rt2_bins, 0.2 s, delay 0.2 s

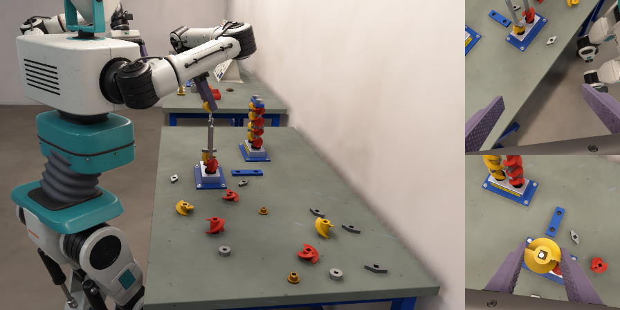R 498 -77 275, 37 -20 -91, -48 -88 0, 53. L 421 250 349, 0 -42 -91, -100 0 0, 128. Base. Camera -541 -990 629, 74 57 -37, 62 -78 5

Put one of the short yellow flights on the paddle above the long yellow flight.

0 128 128 119 128 128 128 169 128 128 128 128 128 128 0 128 128 128
